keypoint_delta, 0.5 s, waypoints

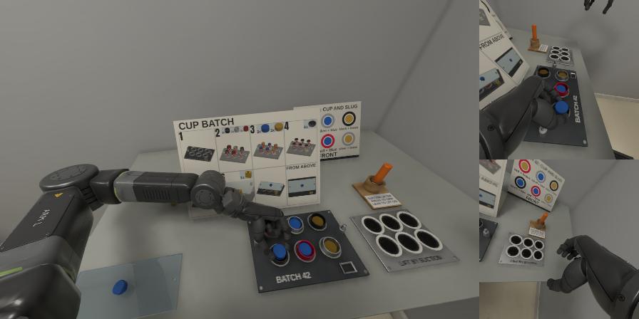R 453 240 87, 0 100 0, 29 0 96, 60, tips 15 9 124, 21 85 126, 4 85 125, -12 85 122, -27 83 111. L 77 415 153, 32 71 -63, -89 0 -46, 17, tips 15 -23 124, 15 -66 126, 7 -45 63, -10 -43 56, -22 -42 51. Base. Camera 462, -3 65 76, 100 5 0

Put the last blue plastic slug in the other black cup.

R500500501500500504498500495t500500500i500500500m500500500r500500500l499503498 L500489500488500494511500506t500508500i500488500m500501506r500502503l500501503 B500499500
